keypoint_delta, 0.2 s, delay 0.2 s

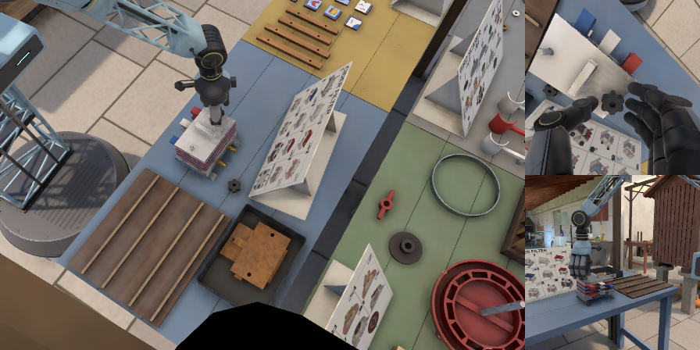R -109 1077 700, 0 100 0, -8 0 100, 46, tips 0 -37 176, 30 33 178, 0 33 178, -30 33 178. Base. Camera 1222, 3 91 41, 100 -3 0

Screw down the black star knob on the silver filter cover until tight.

R499502500480499529521499471t500510500i500490500m500493500r500491500 B500500500
